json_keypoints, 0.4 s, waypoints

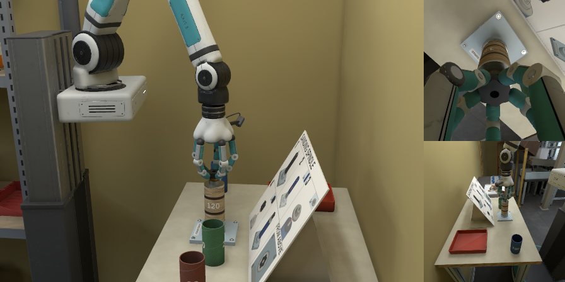R 388 -204 181, 0 0 -100, -18 -98 0, 30, tips 0 -21 146, 21 -7 146, 14 19 146, -16 19 147, -21 -7 147. Camera 393 -1379 619, -1 96 -29, 100 0 -2
{"arm": {"points": [388.2, -204.1, 301.4, 392.1, -179.7, 181.3, 383.1, -228.9, 181.4], "thumb": [0.0, -21.2, 146.2], "index": [20.7, -6.7, 146.0], "middle": [14.4, 18.5, 145.5], "ring": [-15.8, 18.6, 146.7], "little": [-21.0, -7.5, 146.6]}}

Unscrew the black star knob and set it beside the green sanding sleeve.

{"arm": {"points": [388.2, -205.1, 301.9, 376.8, -191.3, 182.0, 398.3, -218.8, 181.9], "thumb": [0.0, -5.5, 138.2], "index": [-0.3, 0.0, 134.1], "middle": [-0.4, 2.3, 134.4], "ring": [1.5, -0.8, 132.3], "little": [2.4, 1.3, 132.3]}}
